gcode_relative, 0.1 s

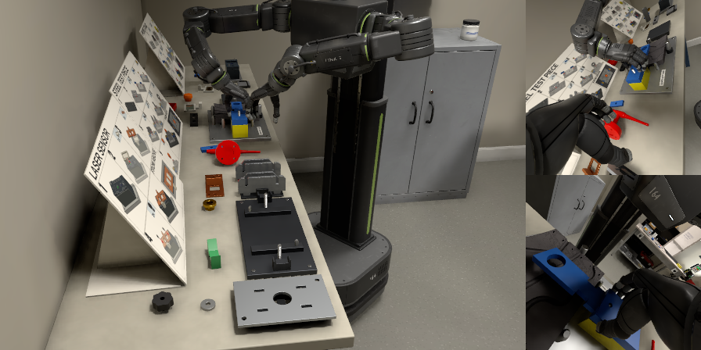R 362 -148 73, -2 1 -100, -79 61 2, 44, tips 13 10 104, 18 67 105, 3 67 105, -10 67 102, -23 61 92. L 459 66 143, 0 0 -100, -21 98 0, 53, tips 13 -7 105, 17 -72 105, 3 -72 105, -10 -73 102, -23 -74 92. Base. Camera 1404 972 644, -64 -62 -47, -70 72 0

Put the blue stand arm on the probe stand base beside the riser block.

T1 G91 G1 X0.1 Y0.1 Z1.1 A0.0 B0.0 C0.0 S29.2
T1 M100 (thumb) -1.3 -25.6 8.5
T1 M100 (index) 0.7 13.4 3.5
T1 M100 (middle) -0.1 7.5 2.5
T1 M100 (ring) -0.1 2.6 0.3
T2 G91 G1 X0.0 Y0.0 Z0.0 A0.0 B0.0 C0.0 S52.5
